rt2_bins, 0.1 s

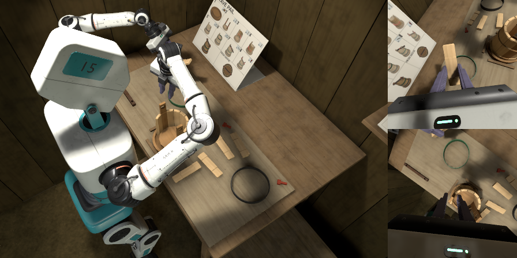R 378 87 260, -1 19 -98, 45 -88 -17, 30. L 540 271 186, 35 -50 -79, -86 -51 -5, 32. Base. Camera 2 -705 1299, 30 47 -83, 84 -54 0

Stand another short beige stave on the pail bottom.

0 145 130 135 142 127 128 196 128 116 135 124 117 121 255 128 128 128
